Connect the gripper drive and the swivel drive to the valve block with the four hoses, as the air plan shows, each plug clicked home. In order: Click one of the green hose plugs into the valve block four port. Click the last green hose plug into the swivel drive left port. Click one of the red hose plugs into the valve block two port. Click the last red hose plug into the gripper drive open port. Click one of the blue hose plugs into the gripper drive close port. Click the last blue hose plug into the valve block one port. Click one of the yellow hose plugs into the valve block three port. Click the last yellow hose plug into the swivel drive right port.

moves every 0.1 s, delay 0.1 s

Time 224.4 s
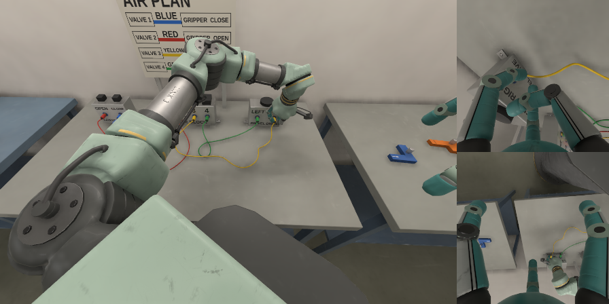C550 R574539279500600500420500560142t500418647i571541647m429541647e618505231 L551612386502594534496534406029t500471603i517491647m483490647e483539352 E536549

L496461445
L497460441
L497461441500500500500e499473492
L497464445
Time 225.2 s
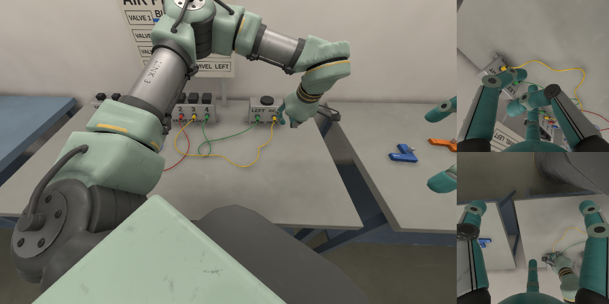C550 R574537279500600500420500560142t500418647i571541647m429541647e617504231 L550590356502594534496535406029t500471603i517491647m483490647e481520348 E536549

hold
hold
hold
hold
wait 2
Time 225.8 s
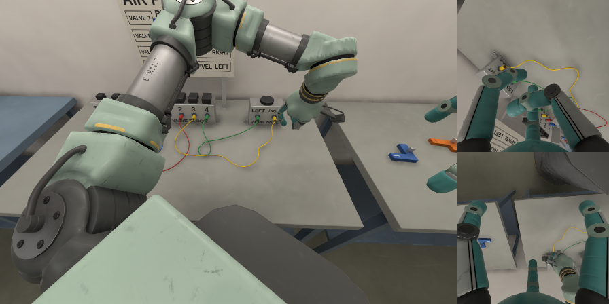C550 R574538279500600500420500560142t500418647i571541647m429541647e617504231 L549589354502594534496534406029t500471603i517491647m483490647e481519348 E536549

hold
hold
hold
hold
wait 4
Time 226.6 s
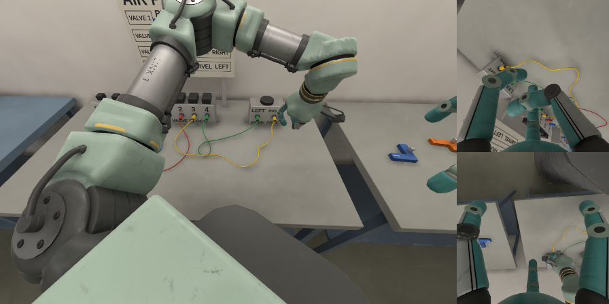C550 R574538279500600500420500560142t500418647i571541647m429541647e617504231 L549589354502594534496534406029t500471603i517491647m483490647e481519348 E536549

hold
hold
hold
hold
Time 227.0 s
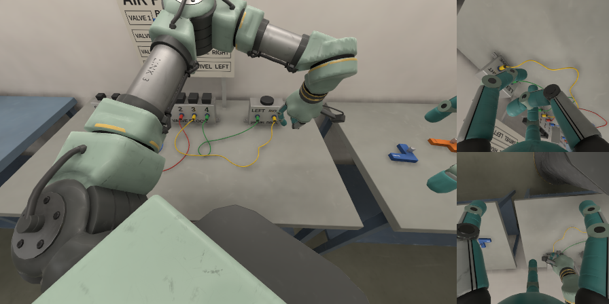C550 R574538279500600500420500560142t500418647i571541647m429541647e617504231 L549589354502594534496534406029t500471603i517491647m483490647e481519348 E536549

done
